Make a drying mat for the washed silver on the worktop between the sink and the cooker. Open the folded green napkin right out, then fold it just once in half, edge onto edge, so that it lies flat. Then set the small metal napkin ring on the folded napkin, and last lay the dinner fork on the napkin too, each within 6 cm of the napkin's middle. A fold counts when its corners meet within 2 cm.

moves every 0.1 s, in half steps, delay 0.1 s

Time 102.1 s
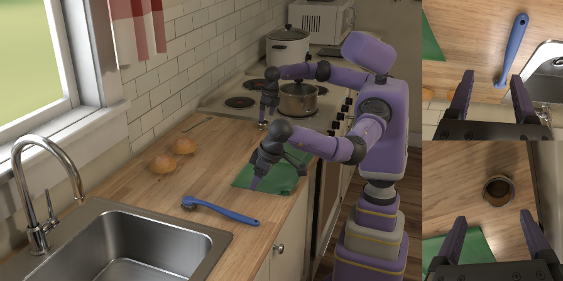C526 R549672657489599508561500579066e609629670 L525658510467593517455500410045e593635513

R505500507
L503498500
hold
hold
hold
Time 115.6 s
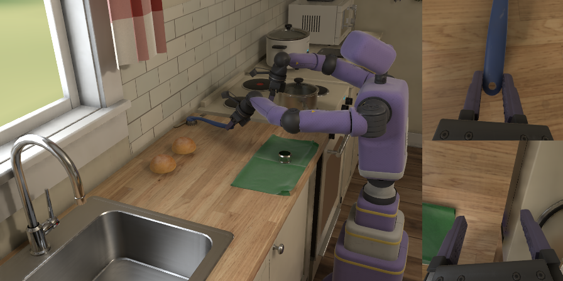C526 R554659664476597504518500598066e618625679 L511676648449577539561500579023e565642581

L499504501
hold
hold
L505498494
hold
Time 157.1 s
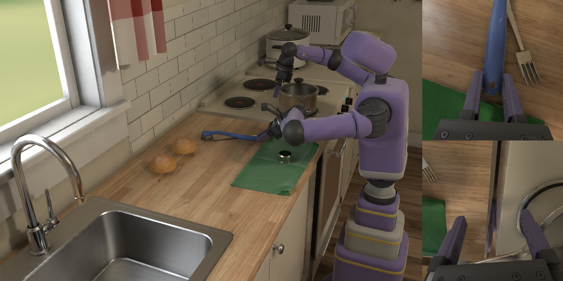C526 R561652672475597506524500597066e625622684 L539680627423561520525500597023e563645563

hold
hold
L499474499500500506500e499486504
L495450493503500511500e499474499
L491444468505504512500
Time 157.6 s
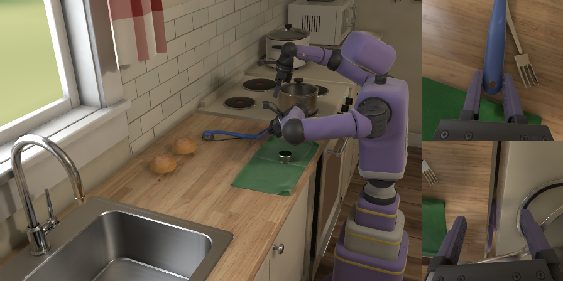C526 R561652672475597506524500597066e625622684 L539675627421558520525500597023e563642563

R503498497501502501500 L485448438503510511500
R501498496497514503500 L480462415502516507500
R501498496493526505500 L478478402502518504500
R498500496490538508500 L479486398500518503500
R496502496488548508494 L479490398499518501500
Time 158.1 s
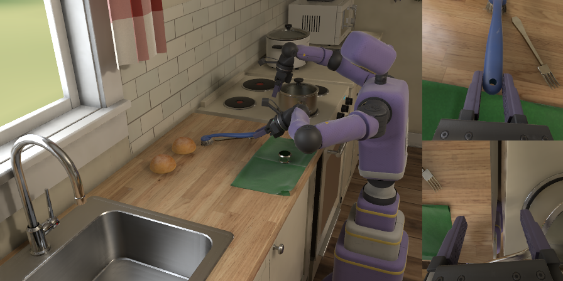C526 R561652671473596507542505591066e625623684 L533666604422553534540500592023e572639532

R494502495485554508500 L476494398500518500500
R491502492483558509491 L476496401500516500500
R490504491482558511500 L476496401499516501500
R488506489481556512496 L476496401499516501500
R487506488479556511500 L477496403500516500500
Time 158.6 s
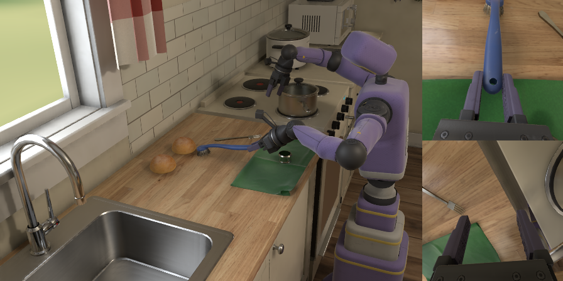C526 R558653669469595507578521559053e624623684 L527665579429553546554500584023e592638513

R484506485478556512497 L477496409500516500500e535502483
R481506485477556514500 L479496422499514501500e519506491
R478508483475556513496 L483496436499512501500e507504498
R475510480475554513500 L489496452500508503500e499502499
R472510480474554514497 L495496466500506503500e494504500
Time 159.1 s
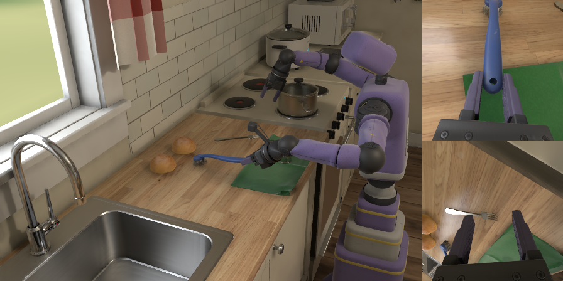C526 R551655664461592505592539499046e620626681 L520665556436553556565500576023e603639508

R471510479472554516500 L499496483
R470512476472554516497
R467514473472552516500 L501498501500502500500
R463518472471552514500
R459522468470552513500 L504498501
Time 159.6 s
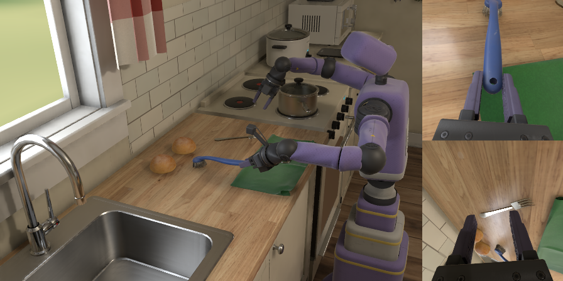C526 R540660657451587504571542444040e615629677 L519665553437552557567500574023e603639508

R459524465467550513495
R458526463464548513500
R457530461462546512500
R457530461464544510500
R460530464464542510500
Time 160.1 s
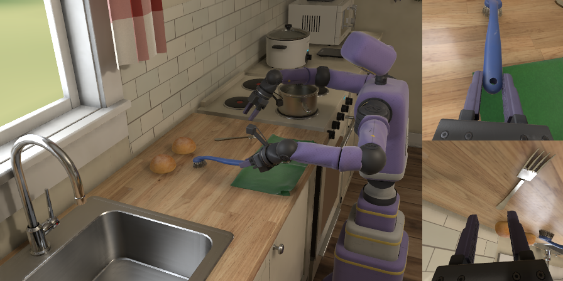C526 R527668646444583499533522408035e607636667 L520665553437553557567500574023e604639507

R467526468469534510500
R473520473474528508497
R481516480481520507500
R488510486488514505500
R495504493492508503500
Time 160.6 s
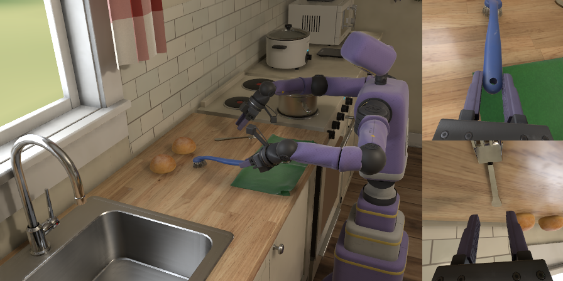C526 R520673640438579496510502400032e603640660 L520665553437552557567500574023e604639507

hold
hold
hold
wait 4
R507498504 L503498503
hold
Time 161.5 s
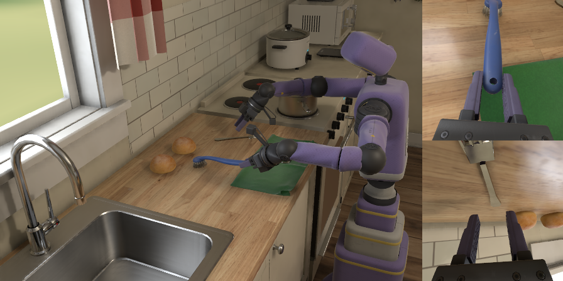C526 R519674639437578495507500400032e603640659 L520665553437552557567500574023e604639508

R507498501 L504498504
hold
hold
R501516499501498501497
R497534494501496501496
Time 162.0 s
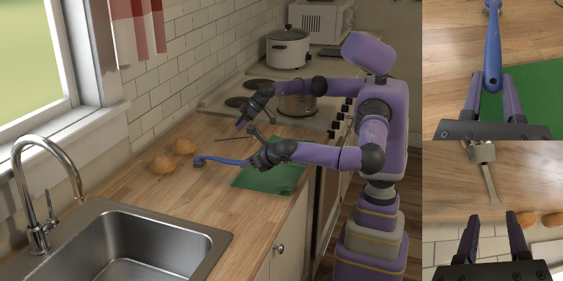C526 R519674639437578495507500400032e603640659 L520665554437553557567500574023e604639508

R498538496500496500500
R503532497
R506522500
R507514501
R507506501
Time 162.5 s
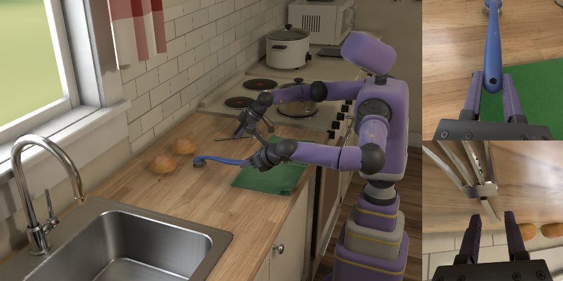C526 R517683639437578494510500400028e602645656 L520665554437553557567500574023e604639508

hold
hold
R506498500500500500472
hold
hold
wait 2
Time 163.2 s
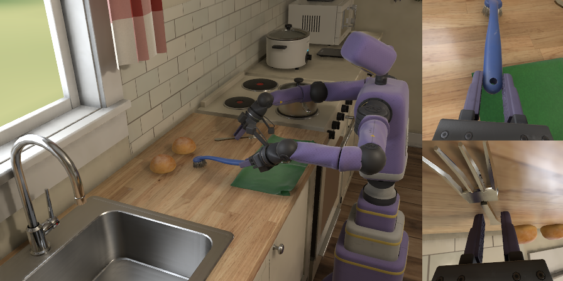C526 R517684638438578494510500400013e602645656 L520665554437553557567500574023e604639508

R507504501
hold
hold
R508484500 L501498501499500499500
R508464497
R508452497 L504498501
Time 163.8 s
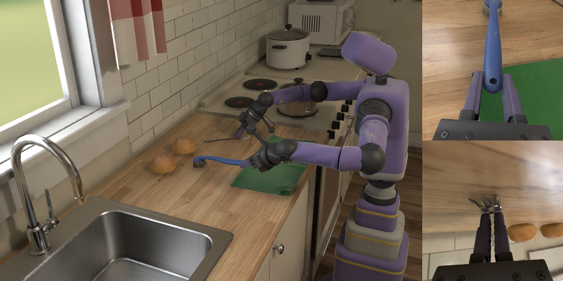C526 R518681638438578494510500400004e602643657 L519665554437553557567500574023e603639508

R511456497
R508472500
hold
hold
R506498500
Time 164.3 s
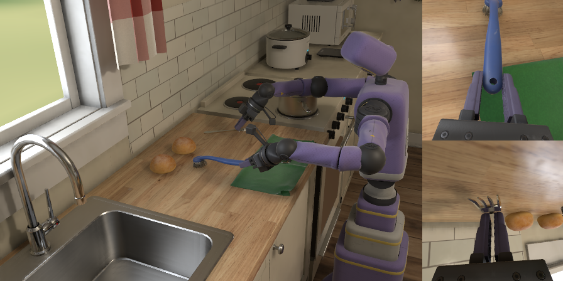C526 R518674638438578494510500400004e602640657 L520665554437553557567500574023e603639508

R507496498
R515494492500492500500
R526492483500484500500
R537490471499476501500
R545488462499468501500
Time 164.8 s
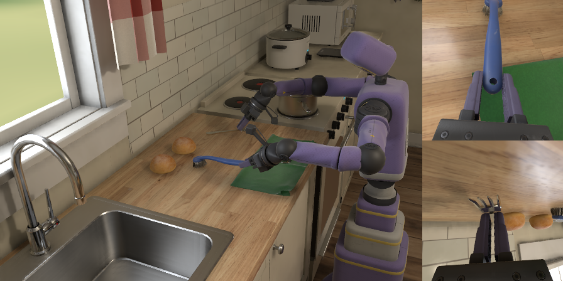C526 R522672634438578487520500402004e604641662 L520665554437553557567500574023e603639508

R547490456500464500500e512498522
R547492454499462499500
R549494452499462499500
R549496452500462500500
R547498451500462500500
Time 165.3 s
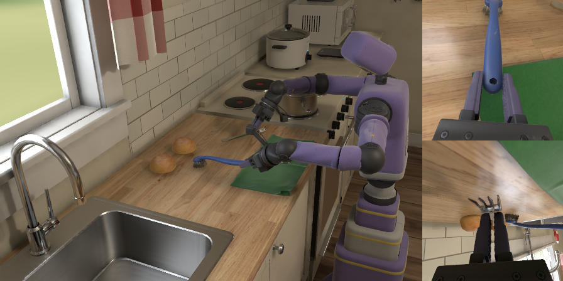C526 R533671622445578469550500413004e607641667 L520665554437553557567500574023e603639508

R546502449499462499500
R544506448499462499500
R543508450500462500500
R541514448500462500500
R538522448500464500500
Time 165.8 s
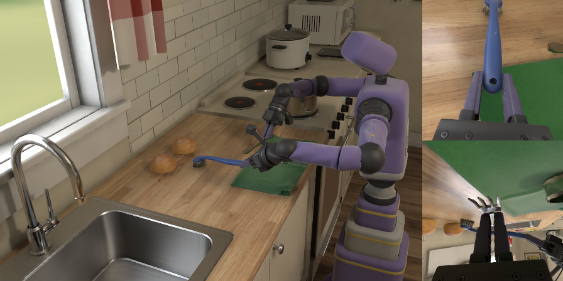C526 R545672608460578452577500436004e607643667 L520665554437553557567500574023e603639508

R528528460500474500500
R517530475499484499500
R512528487497490500500
R510524492
R506516497500498500500
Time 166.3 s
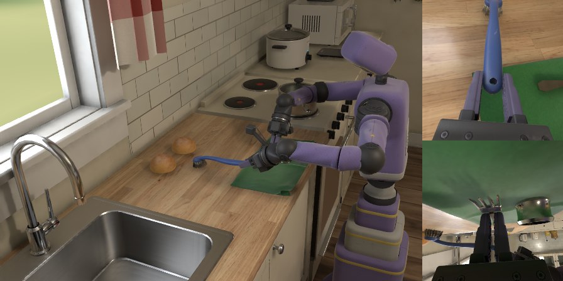C526 R550681600470577444588500452004e606649664 L520665554437553557567500574023e603639508

R504508498
R503502500
R503500500500500500516
hold
R504498501
